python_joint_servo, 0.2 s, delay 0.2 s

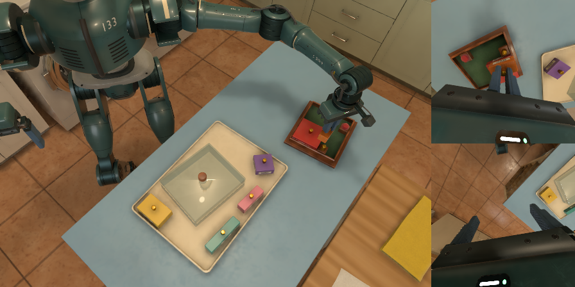R joints 106 42 -73 99 -72 115 -117, 420 -190 1129, 0 0 -100, 0 100 0, 110. L joints 82 73 -75 57 -95 95 -11, 436 627 931, 0 -1 -100, 11 -99 1, 11. Torso joints 353. Base. Camera 876 150 1737, -50 14 -86, 25 97 1
right.servo_j([1.858, 0.728, -1.266, 1.727, -1.254, 2.014, -2.036])
right.gripper.move(0.110)
left.servo_j([1.427, 1.281, -1.312, 0.987, -1.666, 1.652, -0.194])
left.gripper.move(0.011)
torso.move(0.353)
base.move(0.000, 0.000, 0.000)

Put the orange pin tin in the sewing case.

left.servo_j([1.378, 1.268, -1.316, 0.838, -1.660, 1.584, -0.249])
left.gripper.move(0.000)
